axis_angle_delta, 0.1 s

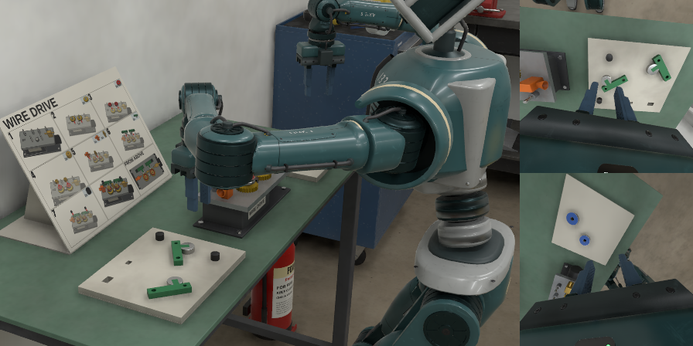R 387 -332 186, 0 0 -100, -77 -64 0, 45. L 419 231 119, 0 0 -100, 15 99 0, 30. Base. Camera -234 1415 791, 37 -83 -41, -91 -42 3

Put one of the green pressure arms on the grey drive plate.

left position: -0.2 4.6 -0.1; rotation: 0.00 0.00 1.00 14.7
base: 0.0 0.0 0.0
